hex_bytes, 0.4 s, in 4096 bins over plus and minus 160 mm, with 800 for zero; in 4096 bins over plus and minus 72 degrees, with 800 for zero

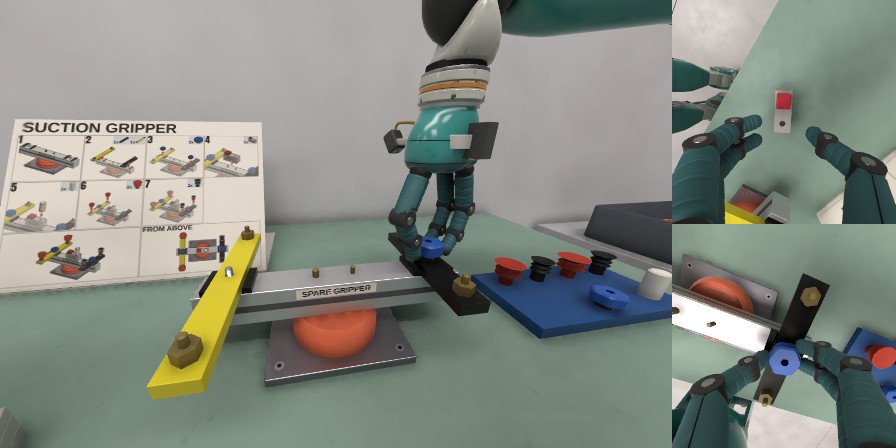R 110 116 248, -1 100 0, 83 0 55, 28, tips 0 -24 145, 12 20 146, -12 22 147. L -275 125 83, -1 100 0, -68 0 74, 48, tips 0 33 146, 12 -32 147, -12 -32 147. Base. Head -24 20. Camera 227, 0 34 94, 100 0 0

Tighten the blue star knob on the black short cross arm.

8047FF807800800800B0F80078280F80087880F80086B80E8008008008008008009D9800800800800800800800800800800800800800800
